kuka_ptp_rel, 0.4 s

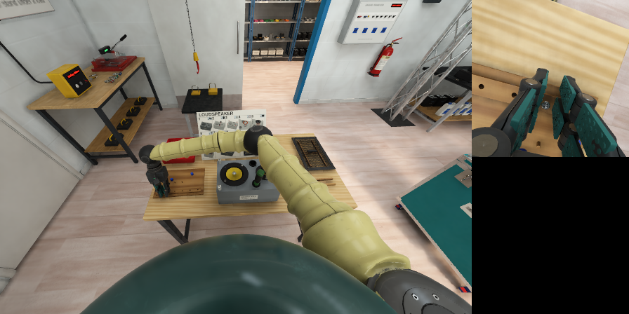R joints 79 -6 79 79 -84 -80 -96, 576 331 45, -26 -1 -96, 0 100 -1, 18. Torso joints 754. Base. Head -5 48. Camera 129 -7 781, 67 -6 -74, -9 -100 0

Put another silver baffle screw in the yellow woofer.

PTP_REL {A1 -0.10, A2 -0.05, A3 -0.20, A4 -0.19, A5 -0.01, A6 0.19, A7 -0.14}
